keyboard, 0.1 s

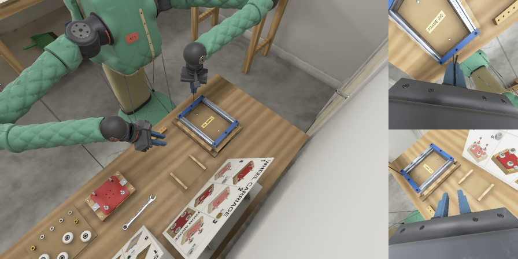R -113 804 406, 70 70 15, 21 0 -98, 22. L 12 808 667, 0 100 0, -99 0 12, 2. Base. Camera 974, 1 87 49, 100 -2 0

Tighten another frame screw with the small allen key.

L> a2 f1 s3 q5 x2
